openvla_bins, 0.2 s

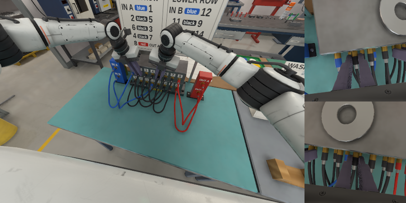R 36 -142 589, -11 32 94, 94 34 0, 15. L -82 -169 611, 31 40 86, 93 7 -36, 15. Base. Head 10 52. Camera 1368, 0 -62 -79

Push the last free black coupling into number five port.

128 128 128 128 128 128 59 128 128 128 128 128 128 49 128 128 128 128 128
